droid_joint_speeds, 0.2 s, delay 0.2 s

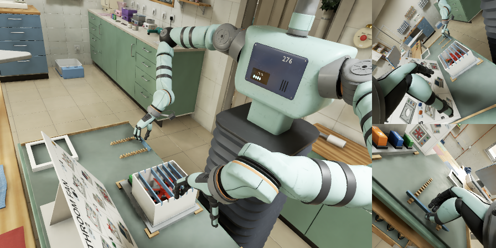R joints 19 82 -76 118 6 -48 116, 296 -372 891, 0 0 -100, 100 -9 0, 12, tips 12 27 105, 18 52 105, 4 52 106. L joints 59 49 -51 81 125 -82 -27, 506 151 1105, 0 0 -100, -9 100 0, 81, tips 13 10 103, 18 -89 104, 3 -90 105. Torso joints 415. Base. Camera 797 367 1512, -62 -60 -51, -75 65 14

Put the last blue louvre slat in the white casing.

[0.00, 0.00, 0.00, 0.00, 0.00, 0.00, 0.00, 0.89, 0.002, 0.015, 0.000, 0.000, -0.013, 0.000, 0.000, -0.015, 0.000, 0.00, 0.00, 0.00, 0.00, 0.00, 0.00, 0.00, 0.00, 0.000, 0.000, 0.000, 0.000, 0.000, 0.000, 0.000, 0.000, 0.000, 0.000, 0.000, 0.000, 0.00]
